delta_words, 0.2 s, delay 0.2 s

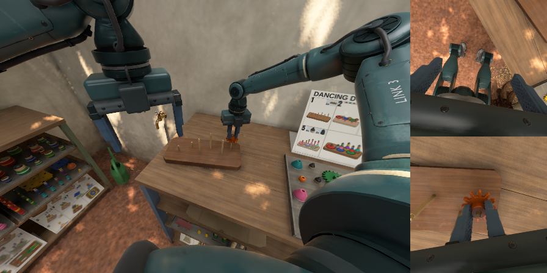R 123 378 484, 0 100 0, 99 0 13, 21. L -112 173 217, 0 100 0, 92 0 39, 110. Base. Camera 484, 0 62 78, 100 0 0

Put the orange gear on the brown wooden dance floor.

R left 1 down 25 tipaway 0 close 6 L right 0 B500500500
